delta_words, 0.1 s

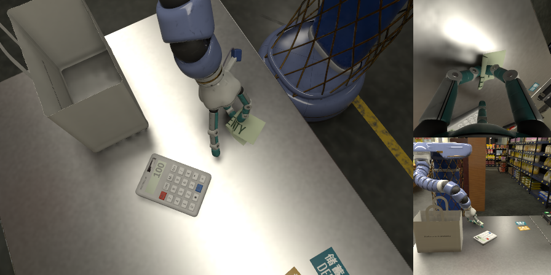R 41 650 285, 36 91 -21, 47 -37 -81, 60, tips 0 -7 146, 8 6 146, -84 49 139. Camera 671, -4 94 34, 100 4 0

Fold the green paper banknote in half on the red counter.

R left 1 down 5 tipaway 6 tipleft 11 close 15t500502499i496496498m501500500
